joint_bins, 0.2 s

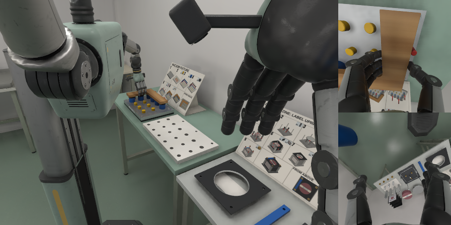R joints -4 144 -2 88 -84 54 2, 402 -536 499, 0 0 -100, 0 100 0, 126, tips 0 -75 145, 23 74 147, 0 74 147, -23 74 147. L joints 75 120 -109 83 -55 14 -5, 102 757 77, 8 0 -100, -49 87 -4, 52, tips 0 36 145, 23 -33 146, 0 -33 147, -23 -34 147. Torso joints 850. Base. Camera 306 -680 622, 1 89 -45, 100 0 1

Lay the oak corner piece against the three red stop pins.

128 128 128 128 128 128 128 255 128 128 128 128 128 128 128 128 128 128 128 128 128 127 127 127 128 128 128 76 128 128 128 128 128 128 128 128 128 128 128 128 128 128 128 128
